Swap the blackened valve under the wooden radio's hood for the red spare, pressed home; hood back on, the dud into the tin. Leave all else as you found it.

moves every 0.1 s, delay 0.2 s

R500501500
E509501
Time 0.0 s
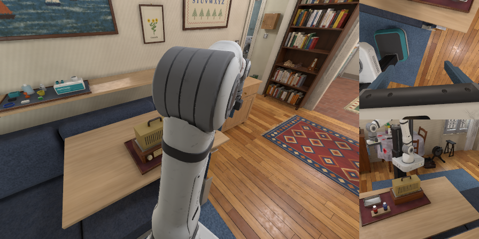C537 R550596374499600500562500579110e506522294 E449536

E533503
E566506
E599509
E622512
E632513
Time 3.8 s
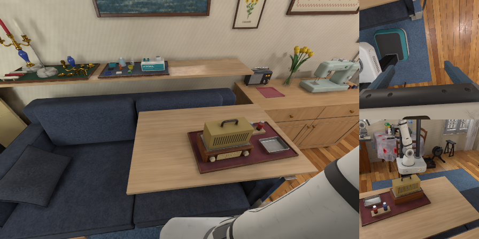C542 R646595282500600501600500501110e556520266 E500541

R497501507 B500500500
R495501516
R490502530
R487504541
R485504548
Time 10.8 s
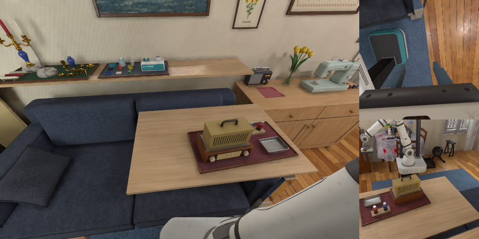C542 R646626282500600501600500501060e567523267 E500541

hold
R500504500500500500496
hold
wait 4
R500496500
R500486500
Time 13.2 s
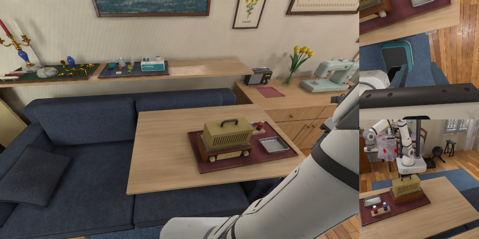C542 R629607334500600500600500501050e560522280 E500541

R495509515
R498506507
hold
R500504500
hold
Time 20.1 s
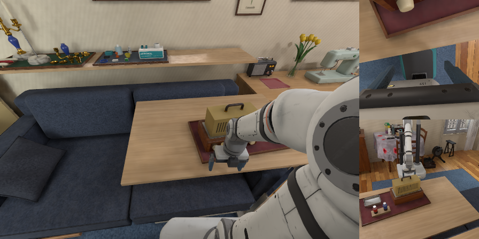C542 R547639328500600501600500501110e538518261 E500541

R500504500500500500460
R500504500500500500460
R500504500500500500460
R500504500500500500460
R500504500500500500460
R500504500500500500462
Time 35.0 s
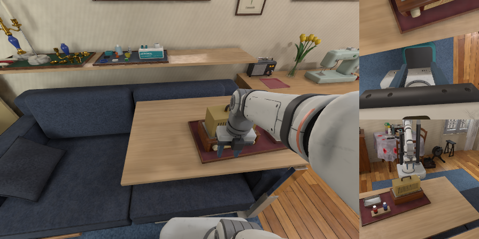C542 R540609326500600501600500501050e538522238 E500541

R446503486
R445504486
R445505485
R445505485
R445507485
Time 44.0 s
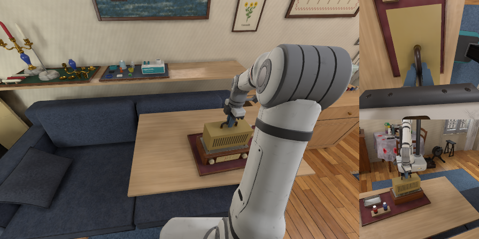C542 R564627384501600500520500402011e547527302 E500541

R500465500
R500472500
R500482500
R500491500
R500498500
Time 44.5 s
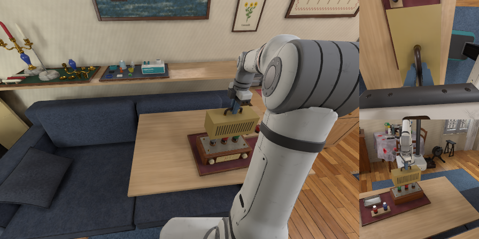C542 R564605384501600500520500402011e545524296 E500541

hold
hold
hold
R492503498
R482503496
R467502493
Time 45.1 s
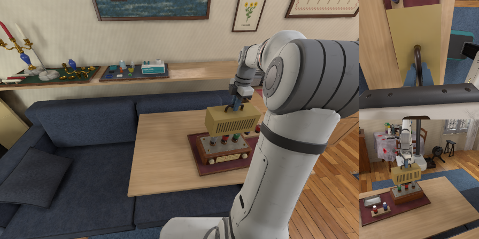C542 R564602384501600500520500402011e545524295 E500541

R455503490
R448502489
R446502489
R446502489
R447503490
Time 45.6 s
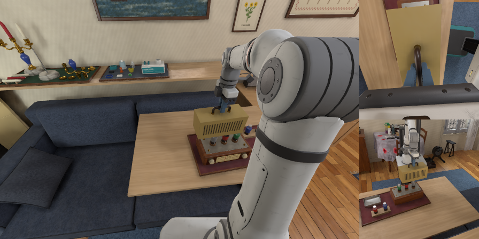C542 R546602380501600501519500402011e540522290 E500541

R447503489
R447503489
R446506490
R447511491
R451521491
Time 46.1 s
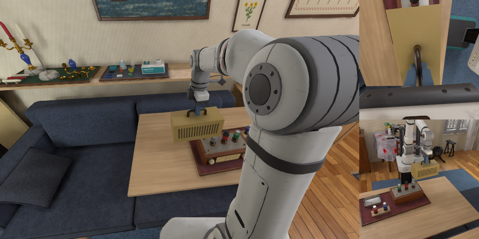C542 R517602374501600501519500402011e534521285 E500541

R456531491
R465541493
R473548496
R481554497
R488556497
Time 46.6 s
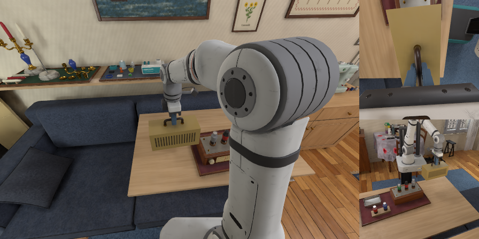C542 R491616370501600501520500402011e525524292 E500541

R494556498
R497555499
R499548500
R500538499
R501527500
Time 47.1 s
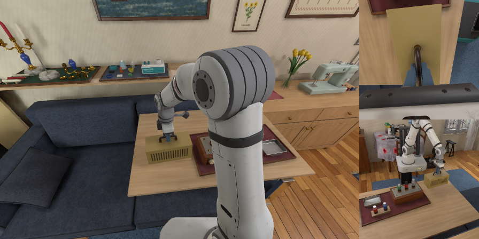C542 R486642369501600501520500402011e519528301 E500541

R501521499
R501517500
R501515500500500500529
R500510500
R500505500
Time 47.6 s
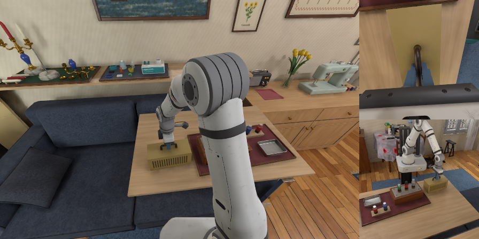C542 R486656369501600500520500402011e515533309 E500541

hold
hold
hold
hold
hold
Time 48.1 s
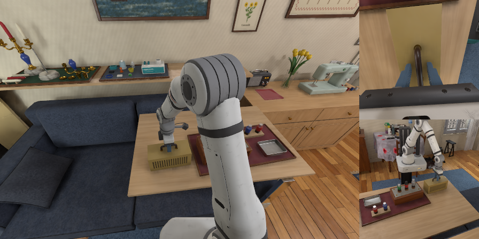C542 R486657369501600500520500402040e515533309 E500541

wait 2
R505496500
R511487501
R521476503
R530468506500500500520
R538468508
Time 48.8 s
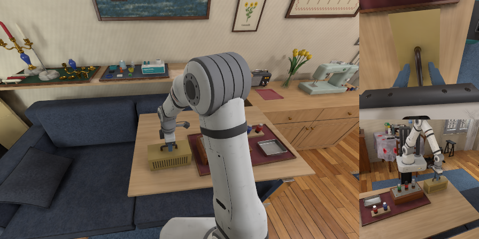C542 R488653369501600500519500402040e517532307 E500541

R544473509
R548480510
R551486510
R554493510
R556497511
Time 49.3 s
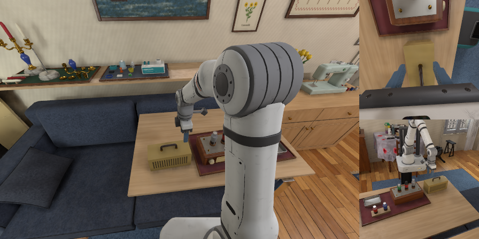C542 R509636373500600501519500402060e529526299 E500541

R556501511
R556503511
R556503511
R555504511
R549504510
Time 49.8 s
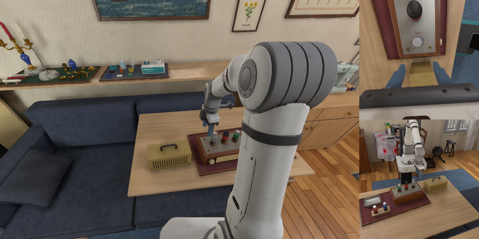C542 R542633380500600500519500402060e541526301 E500541

R541504508
R529504505
R518504503
R508504501
hold
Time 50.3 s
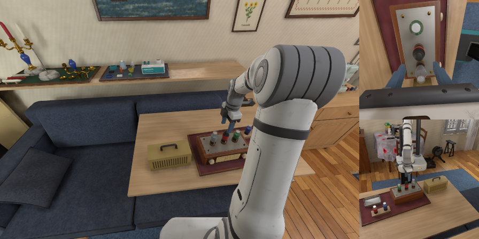C542 R563633384500600500520500402060e547528305 E500541

hold
hold
R500511500500500500494
R500519500
R500531500
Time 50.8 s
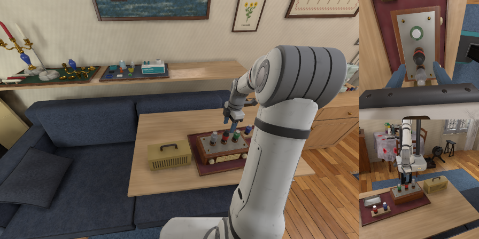C542 R565634384501600500520500402060e548529306 E500541

R500539500
R500541500
R500537500
R500527500
R500518500
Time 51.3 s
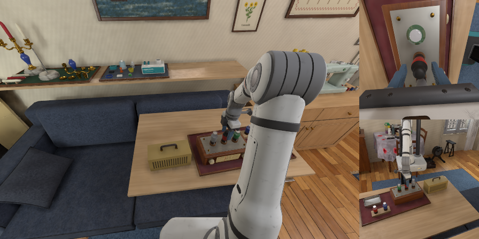C542 R564649384501600500520500402054e549532312 E500541

hold
R500506499
hold
R500504500500500500474
hold
hold
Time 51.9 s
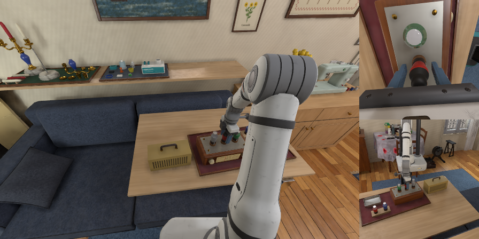C542 R565655384501600500520500402054e550535316 E500541

hold
hold
hold
hold
hold
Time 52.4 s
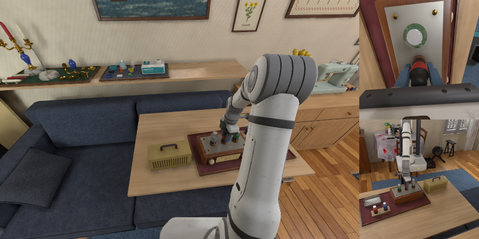C542 R565655384501600500520500402036e550535316 E500541

R500504500500500500504
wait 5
R500500500
R500496500
R500491499
R500487499
R500483499
R500484500
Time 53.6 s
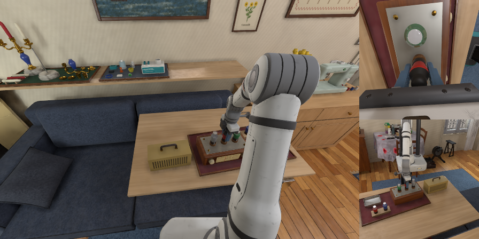C542 R564652384501600500520500402035e550534315 E500541

R500488500
R499493499
R499499499
hold
hold
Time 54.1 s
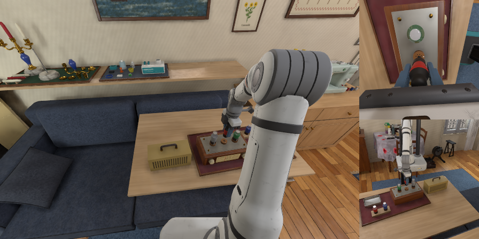C542 R564643384501600500520500402035e549531310 E500541

hold
R501496500
R502486500
R508473500500501502500
R517466500499502504500
R530470501498504507500
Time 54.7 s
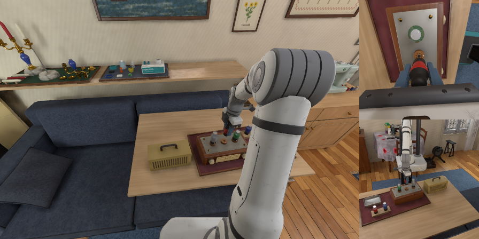C542 R565640384501600500520500402035e548530308 E500541

R541480502498505510500
R548491503498505512500
R550498503499506512500
R550502502499506511500
R550504502499506511500
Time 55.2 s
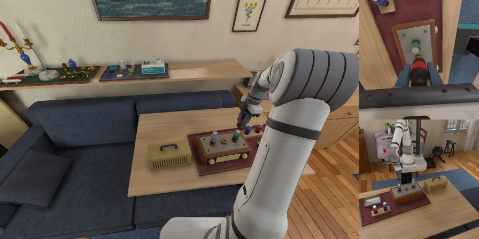C542 R585625385483599498512500401035e561533309 E500541

R550506503500506512500
R550509504500506513500
R548516503500506514500
R545523502500505514500
R540530502501505515500
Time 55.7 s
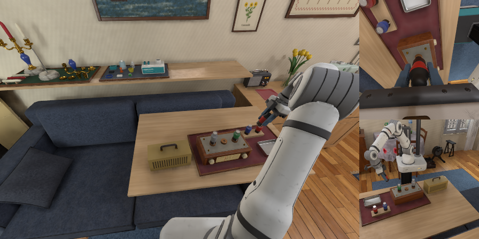C542 R609625387464593500501500400035e578543315 E500541

R535537502501504515500
R530544502501503515500
R525548501501502514500
R519550501501502513500
R513550501502501512500
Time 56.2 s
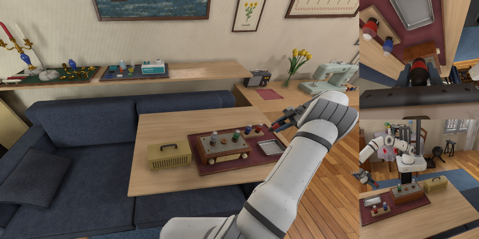C542 R630641388439579504493500400035e601569323 E500541

R510547501501500511500
R507540500501500509500
R505529500501500506500
R503518500501501503500
R501511500
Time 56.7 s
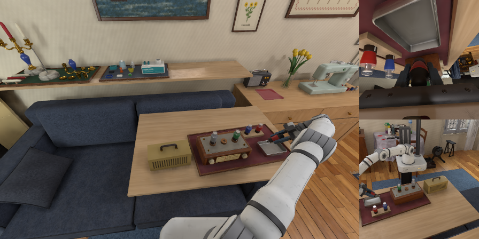C542 R637665388423564506492500400035e614605326 E500541

R500506500500500500500
hold
hold
R498511500
R497519499
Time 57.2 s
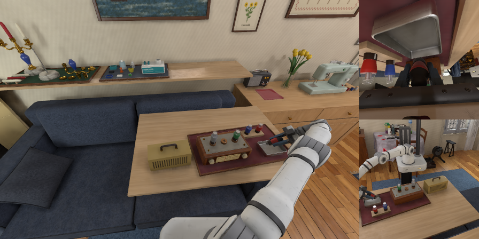C542 R638668388422562507492501400035e615608326 E500541

R497525499
R497525499
R498521499
R499516499500500500519
R500510499
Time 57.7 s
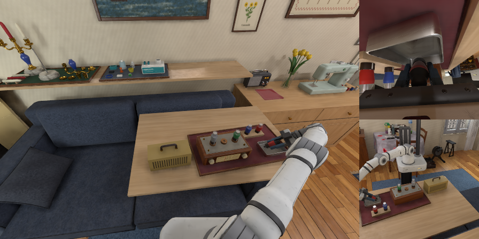C542 R637676388422562507492500400035e615611327 E500541

R500507500
hold
hold
hold
hold
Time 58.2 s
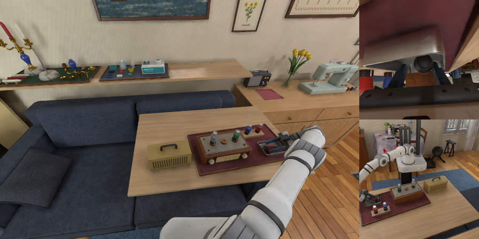C542 R637679388422562507492500400054e615613327 E500541

hold
R501499500500500498500
R501493500499500494500
R502484500499500489500
R502478500499500485500
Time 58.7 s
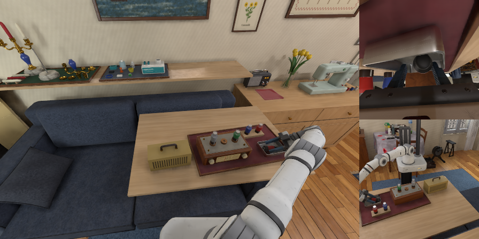C542 R637678388423564507492500400054e614608327 E500541

R503474501499499483500
R502474504498498482505
R501477509498498482500
R501481514499497482500
R500485519499495482500
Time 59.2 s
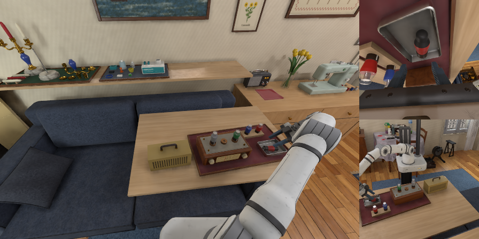C542 R638665389442581504493500400054e608586327 E500541

R499488524499494483500
R497493530500493483500
R496497535501493484500
R495500538501492484500
R496503539501491485500
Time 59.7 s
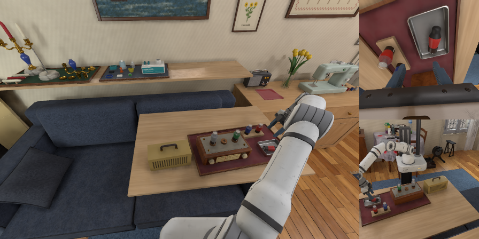C542 R637656400471596500502500400059e597576332 E500541

R496503536501491487500
R497503530502493489500
R498503521502496492500
R498503512501497495500
R499504505
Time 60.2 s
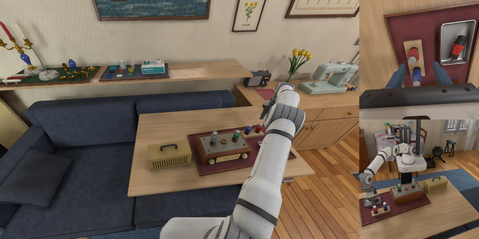C542 R635654419496600499517500402059e588583341 E500541

R500503502
hold
hold
R500511499500500500495
R500519499
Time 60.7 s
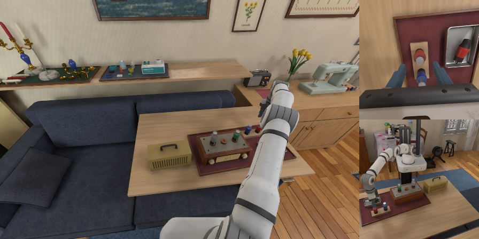C542 R634654423500600500520500402059e587585343 E500541

R501531499
R501539499
R500541499
R500536499
R500527499
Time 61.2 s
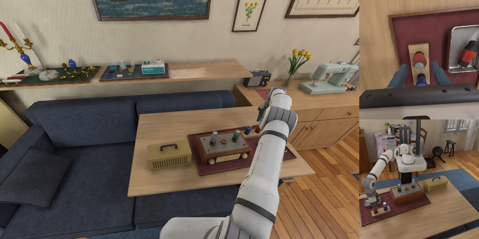C542 R635665422500600500520500402054e588588344 E500541

R501518499
R501510500
hold
hold
R500504500500500500474
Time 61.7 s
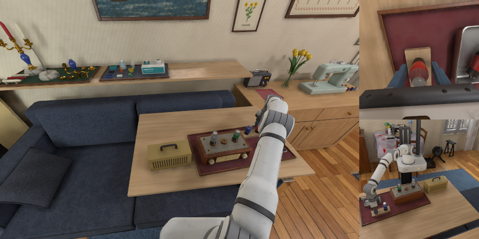C542 R635676422500600500520500402054e589593345 E500541

hold
hold
R500503499
hold
hold
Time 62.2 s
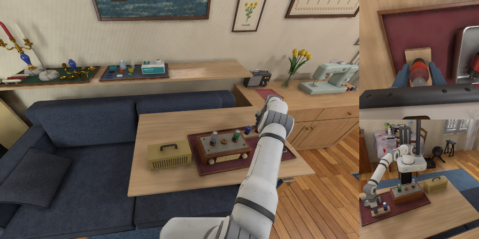C542 R635676422500600500520500402039e589593345 E500541

hold
hold
R500498500501500500504
R500492500
R500485499
R500482499
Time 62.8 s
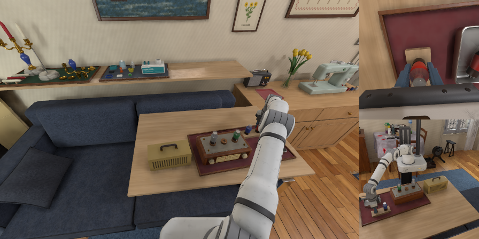C542 R635674422500600501520501402035e588592345 E500541

R500485500
R499492499
R499498500
hold
hold
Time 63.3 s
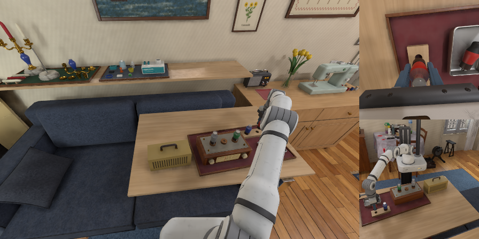C542 R635666422500600501520501402035e588587344 E500541

hold
R499496499
R497487497
R492473495
R488462493
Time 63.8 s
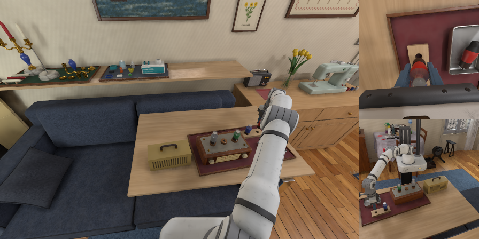C542 R634663422500600501520501402035e587586343 E500541

R483456491499500500500
R478457489
R473461487
R470465483
R465470480
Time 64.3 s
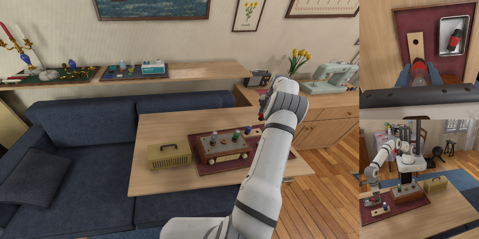C542 R626641417501600500520500402035e582569338 E500541

R460476479
R457483478
R455489476
R454495475
R453499475
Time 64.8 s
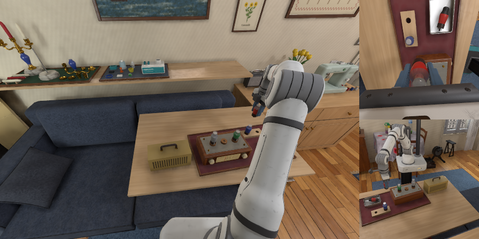C542 R605626406501600500520500402035e569547325 E500541

R453502475
R453505475
R454509476
R456515477
R463526480
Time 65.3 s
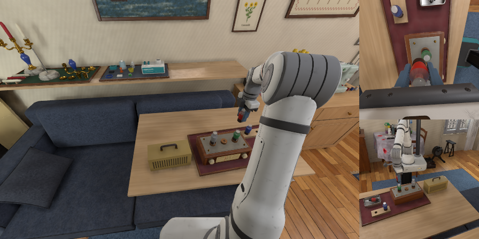C542 R580625393501600500520500402035e555533312 E500541

R471537484
R484541491
R494539496
R499530499
R500519500
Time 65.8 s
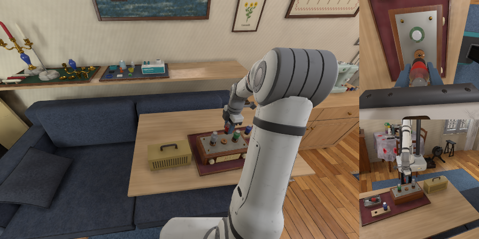C542 R565640384501600500520500402035e548530308 E500541

R500510499
R500506499
hold
hold
R500510500
R500516501
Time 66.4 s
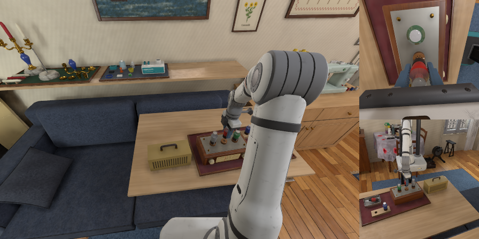C542 R565646384500600500520500402035e549532312 E500541

R500518501
R500516500
R500515499
R500515500
R500515500
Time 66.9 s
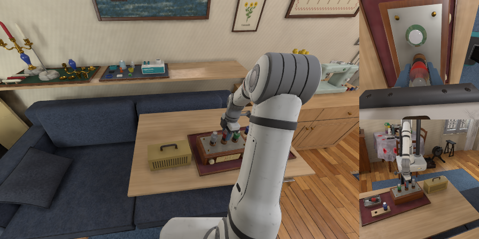C542 R565652384500600500520500402035e550534315 E500541

R500515500
R500512500
R500507500
R500504500
R500502500
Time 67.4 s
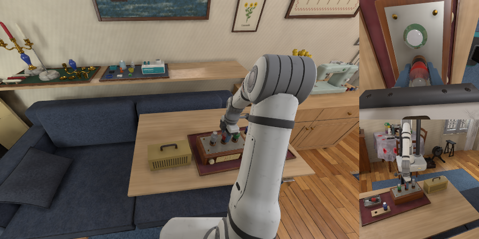C542 R565655384501600500520500402035e550535317 E500541

hold
hold
R500502500500500500521
hold
hold
